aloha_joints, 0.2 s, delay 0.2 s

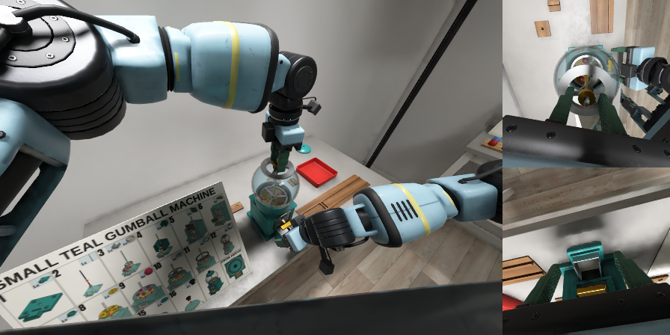R joints 97 47 -118 134 -140 61 -105, 359 -153 51, 37 20 -91, -46 89 0, 85. L joints 130 -11 -114 65 129 -79 166, 451 -105 286, 0 0 -100, -98 -18 0, 38. Torso joints 504. Base. Camera 115 -7 576, 74 -6 -67, -8 -100 0
[2.274, -0.189, -1.985, 1.131, 2.252, -1.382, 2.891, 0.35, 1.686, 0.827, -2.054, 2.331, -2.443, 1.069, -1.841, 0.77, 0.504, 0.000, 0.000, 0.000]

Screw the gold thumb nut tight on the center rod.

[2.274, -0.189, -1.984, 1.133, 2.252, -1.382, 2.894, 0.32, 1.680, 0.825, -2.055, 2.323, -2.449, 1.064, -1.842, 0.80, 0.504, 0.000, 0.000, 0.000]
